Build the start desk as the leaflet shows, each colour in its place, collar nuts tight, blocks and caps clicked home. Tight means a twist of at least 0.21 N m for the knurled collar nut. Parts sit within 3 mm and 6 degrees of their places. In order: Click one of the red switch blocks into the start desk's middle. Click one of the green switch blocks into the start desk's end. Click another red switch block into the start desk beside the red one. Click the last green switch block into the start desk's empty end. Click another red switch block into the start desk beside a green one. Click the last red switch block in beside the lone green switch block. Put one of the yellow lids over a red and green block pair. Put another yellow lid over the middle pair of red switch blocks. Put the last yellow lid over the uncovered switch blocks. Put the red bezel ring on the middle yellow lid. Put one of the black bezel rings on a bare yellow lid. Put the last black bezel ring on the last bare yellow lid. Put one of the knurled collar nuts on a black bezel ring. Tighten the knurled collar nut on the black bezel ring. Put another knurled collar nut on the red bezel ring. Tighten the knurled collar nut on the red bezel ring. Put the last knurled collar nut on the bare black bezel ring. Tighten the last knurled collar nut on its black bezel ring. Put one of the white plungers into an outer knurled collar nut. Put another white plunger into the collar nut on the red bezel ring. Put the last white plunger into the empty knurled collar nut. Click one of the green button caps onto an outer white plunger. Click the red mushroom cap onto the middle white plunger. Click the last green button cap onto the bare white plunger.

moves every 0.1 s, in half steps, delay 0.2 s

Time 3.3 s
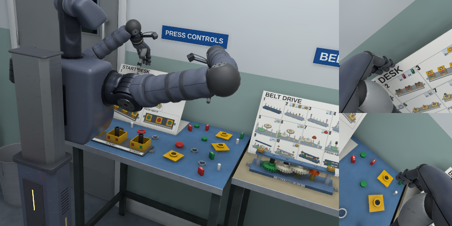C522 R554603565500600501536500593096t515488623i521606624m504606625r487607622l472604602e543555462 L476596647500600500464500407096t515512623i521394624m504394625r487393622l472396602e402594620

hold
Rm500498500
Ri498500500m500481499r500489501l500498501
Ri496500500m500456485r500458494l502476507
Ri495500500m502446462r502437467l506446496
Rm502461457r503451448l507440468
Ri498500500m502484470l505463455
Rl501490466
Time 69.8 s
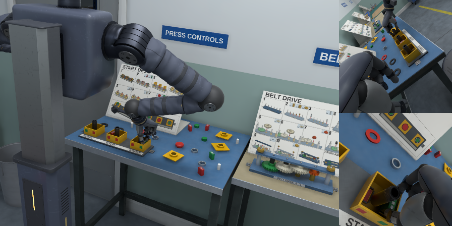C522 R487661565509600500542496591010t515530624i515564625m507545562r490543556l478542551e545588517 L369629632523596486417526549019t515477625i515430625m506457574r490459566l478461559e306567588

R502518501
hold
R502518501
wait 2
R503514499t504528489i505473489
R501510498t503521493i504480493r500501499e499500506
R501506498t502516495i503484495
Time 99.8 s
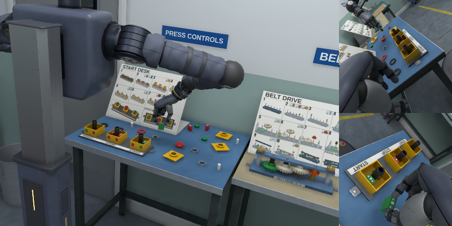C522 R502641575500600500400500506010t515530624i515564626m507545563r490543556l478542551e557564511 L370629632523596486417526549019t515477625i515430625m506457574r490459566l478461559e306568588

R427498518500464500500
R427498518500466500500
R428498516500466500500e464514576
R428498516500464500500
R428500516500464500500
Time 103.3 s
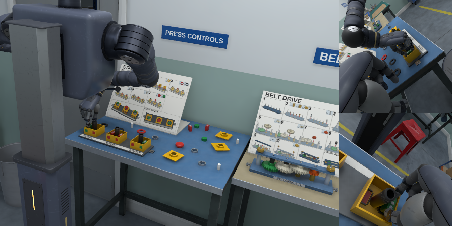C522 R421658596499600499457498410010t515530624i515564626m507545563r490543556l478542551e486589572 L369629632523596486417526549019t515477625i515430625m506457574r490459566l478461559e306567588

hold
R500500500
R498500499
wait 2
R500502500
R500504500
R500506500
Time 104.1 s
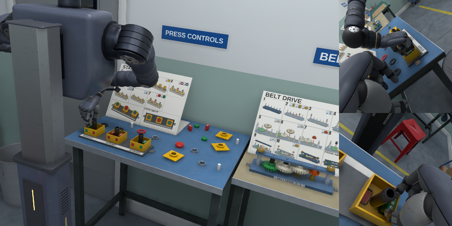C522 R421659596499600499457498410010t515530624i515564626m507545563r490543556l478542551e485589572 L369629632523596486417526549019t515477625i515430625m506457574r490459566l478461559e306567588

hold
R498502499
hold
hold
hold
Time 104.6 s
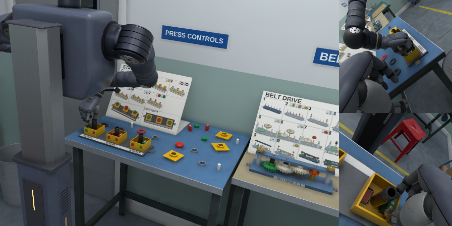C522 R421660596499600499457498410010t515530624i515564626m507545563r490543556l478542551e485589572 L369629632523596486417526549019t515477625i515430625m506457574r490459566l478461559e306567588

R503504499t503534485i506467484
R503508499t503535484i506466483
R500508500t504535484
R498510499
R501514498
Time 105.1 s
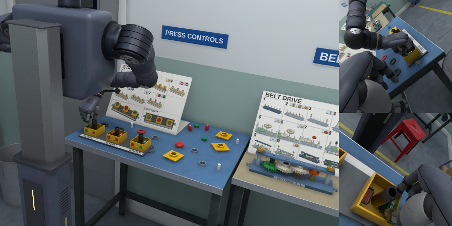C522 R421660596499600499457498410009t515530624i516564625m507545563r490543556l478542551e485589572 L369629632523596486417526549019t515477625i515430625m506457574r490459566l478461559e306567588

R501516498
R501516498500500500500
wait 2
R500510500t503529489i504472488
R500508500t502521493i503479493
R500506500t501517495i501483495
R501504498t501513496i501487496
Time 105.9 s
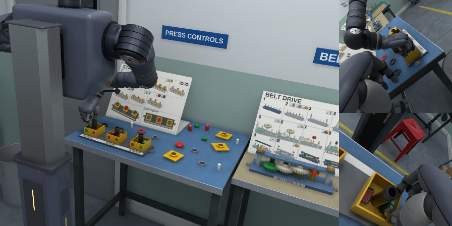C522 R421660596498600499457498410010t515530624i517564625m507545563r490543556l478542551e484590572 L370629632523596486417526549019t515477625i515430625m506457574r490459566l478461559e306567588

R501504498t500511497i500489497
R500504500t500510498i501491498
Rt501508498i501492498
Ri501493498m500500501r500500501l500500501
Rt501507498r500499501
Rt500507499i501494499m500500502r500499502l501499502
R500502500t500506499m500500502
R500498500m500500503r500499502l501499502
R500496500
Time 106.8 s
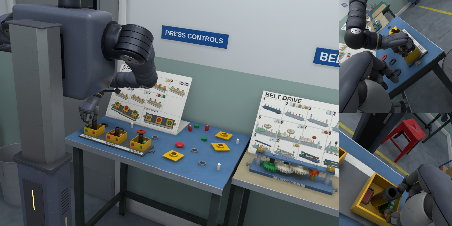C522 R421660596498600499457498410011t515528624i515565625m507545564r490542557l478541552e485590572 L369629632523596486417526549019t515477625i515430625m506457574r490459566l478461559e306567588

R498494499t500506499r500500501
R497492501i500494498m500499501r500500501l500500501
hold
hold
hold
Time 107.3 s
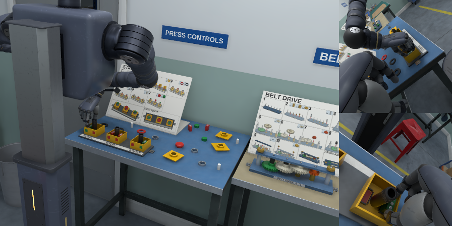C522 R421660596499600499457498410012t515528625i515565626m507544567r490542559l479540554e485589572 L369629632523596486417526549019t515477625i515430625m506457574r490459566l478461559e306567588

R498486499t500504499i501496499
R500476500t500501500i500499500
R502468501500502500500t500499500i500502500
R504464502500504500500t500490500i499510500m500500502r500500502l500500502
R508456502500510500500t500487500i500513500m500500505r500500503e528482508
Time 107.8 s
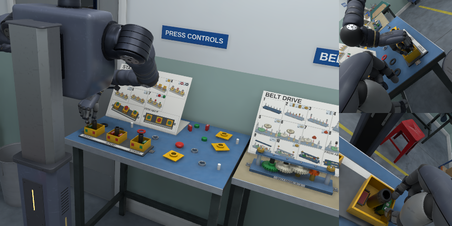C522 R421656596498600499457498410009t515530624i515563625m507544567r490542560l478540554e486588572 L369629632523596486417526549019t515477625i515430625m506457574r490459566l478461559e306567588

R512454502501518498500r500500503l500500503
R526456502501524498500m499500504
R539464498498530499500r500500502l500500502
R555476495498534499500m500500502
R565488489500534500500r500499502l501499502
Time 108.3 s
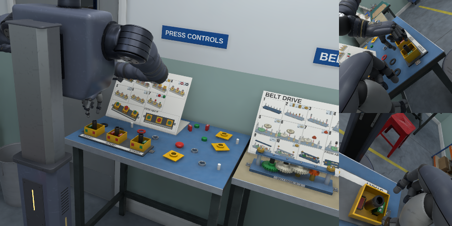C522 R425644597499600500443499418028t515517624i515577625m506543573r490541563l478540558e495584573 L369629632523596486417527549019t515477625i515430625m506457574r490459566l478461559e306567588

R573496487500534500500r500499502e589498457
R576500484500536500500
R576502484500536500500
R576502484498534499500
R576500484498534499500
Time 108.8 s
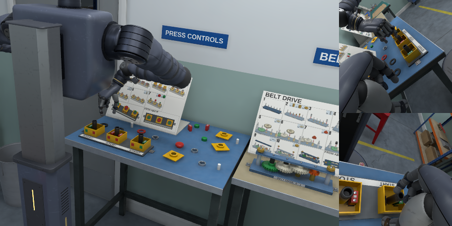C522 R444642593499600500419500441029t515516624i515577625m506543574r490540566l479539560e518584562 L369629632523596486417527549019t515477625i515430625m506457574r490459566l478461559e306567588

R575500483500534500500
R576500484500534500500e563484432
R576502484500536500500
R577500487500536500500
R576500488500534500500
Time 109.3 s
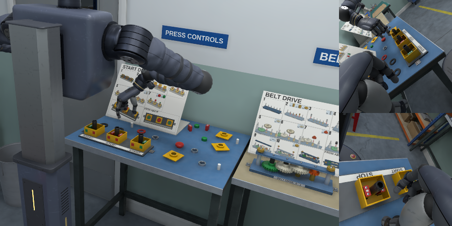C522 R465642589500600500404500471029t515516624i515577625m506543574r490540566l479539560e538582544 L369629632523596486417526549019t515477625i515430625m506457574r490459566l478461559e306567588

R575500488500534500500
R576498486500534500500
R576498484500534500500
R574500485500534500500e528470435
R572500488500536500500
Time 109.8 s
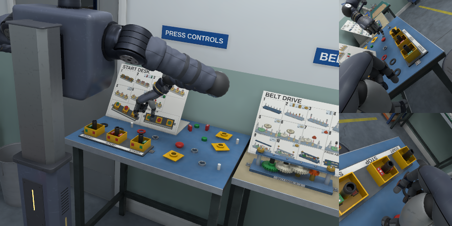C522 R486641585500600500400500504029t515516624i515577625m506543574r490540566l479539560e549577524 L369629632523596486417526549019t515477625i515430625m506457574r490459566l478461559e306567588

R573502496500536500500
R572504502500534500500
R570504508500534500500
R568504513500534500500
R568504516500536500500
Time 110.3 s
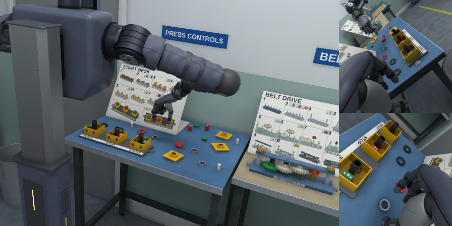C522 R506642584499600501407499537029t515516624i515577625m506543574r490540566l479539560e555570508 L369629632523596486417526549019t515477625i515430625m506457574r490459566l478461559e306568588

R568506516500536500500
R568508516498534499500
R567506515500534500500
R567504515501536498500
R567506515501534498500
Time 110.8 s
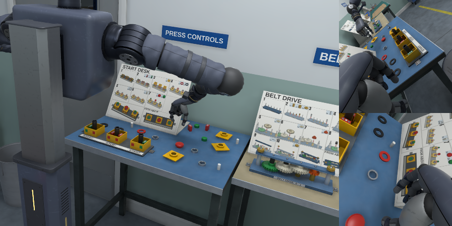C522 R525643588499600500425499566029t515516624i515577625m506543574r490540566l479539560e556568502 L369629632523596486417526549019t515477625i515430625m506457574r490459566l478461559e306567588

R562506519500532500500e502492501
R557508530500530500500
R550512542501528498500
R543520559501524498500
R538522574501518498500
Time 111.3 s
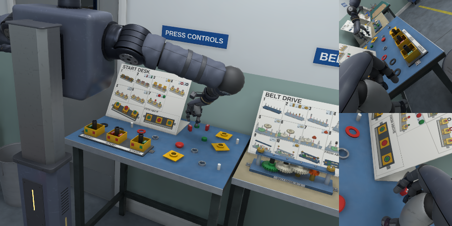C522 R542645595499600500448499586029t515516624i515577625m506543574r490540566l479539560e556566502 L369629632523596486417526549019t515477625i515430625m506457574r490459566l478461559e306567588

R531526582500516500500
R524526583500514500500
R513524573501510498500
R500520559501508498500
R485516542501506498500e485508542
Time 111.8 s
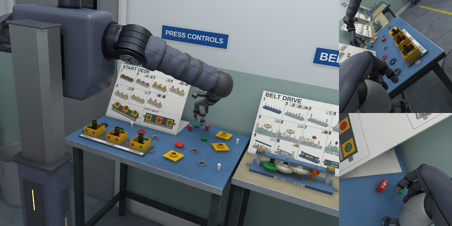C522 R551652615499600500463499593029t515516624i515577625m506543574r490540566l479539560e552575519 L370629632523596486417526549019t515477625i515430625m506457574r490459566l478461559e306567588

R476512528
R477508517
R481506510
R490502506
R496500503
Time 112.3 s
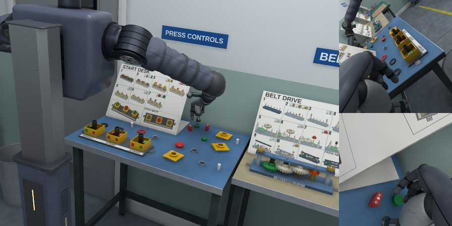C522 R546656624499600500467499594029t515516624i515577625m506543574r490540566l479539560e547578530 L369629632523596486417526549019t515477625i515430625m506457574r490459566l478461559e306567588

hold
hold
R496506498
R492512498
R487516500
R485518499
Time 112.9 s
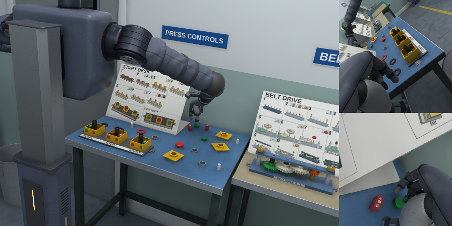C522 R545656625500600501467499594029t515516624i515577625m506543574r490540566l479539560e547579530 L369629632523596486417526549019t515477625i515430625m506457574r490459566l478461559e306567588

R488520498
R492520498
R496518498
R500514500
R500508500
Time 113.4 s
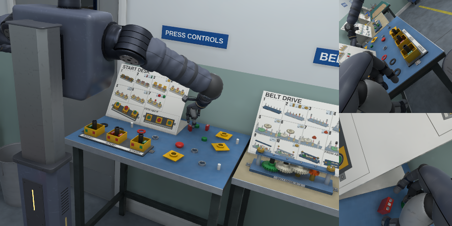C522 R542662624500600501466499594029t515516624i515577625m506543574r490540566l479539560e545581531 L369629632523596486417526549019t515477625i515430625m506457574r490459566l478461559e306567588

hold
hold
hold
R500496500
hold
R500496500
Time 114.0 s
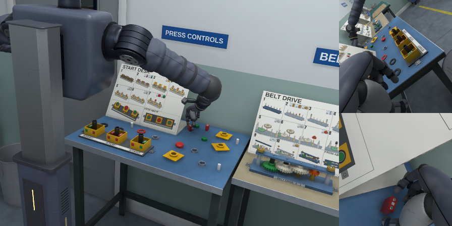C522 R542664624500600501466499594029t515516624i515577625m506543574r490540566l479539560e544583531 L369629632523596486417526549019t515477625i515430625m506457574r490459566l478461559e306567588

hold
hold
hold
Rt500505500i500495500
hold
Rt500505500
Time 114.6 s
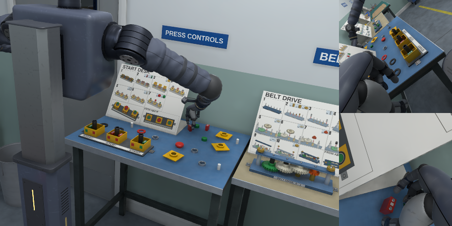C522 R542663624500600501466499594029t515516624i515577625m506543574r490540566l479539560e545582531 L369629632523596486417526549019t515477625i515430625m506457574r490459566l478461559e306568588

Rt500504500i500496500
Rt500504500i500496500
Rt500504500i500496500
Rt500505500i500496500
Rt500505500i500496500
Rt500505500i500495500
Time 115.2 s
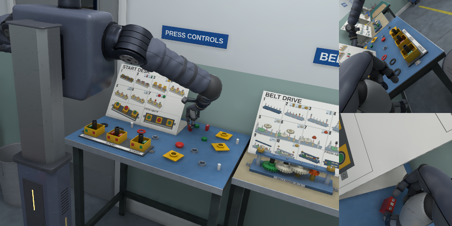C522 R542663624500600501466499594017t515524625i515569625m506543574r490540566l479539560e545582531 L369629632523596486417526549019t515477625i515430625m506457574r490459566l478461559e306567588

Rt500500499i500498500
Rt501510497i501491497m500500499r500500499l500500499
Rt502521493i503481493m500500497r500500497l500500497
Rt503529489i504474489
Rt503528490i504475490m500500497r500500497l501500497
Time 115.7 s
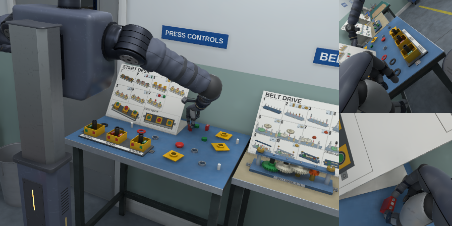C522 R542663624500600501466499594012t515528624i515565625m507543574r490540566l479539560e545582531 L369629632523596486417526549019t515477625i515430625m506457574r490459566l478461559e306567588

Rm500500497r500500497l501500497
R503496499m500500497
R505490498m500500497r500500497l500500498
R513480493
R522470484m500500497r500500497l500500498
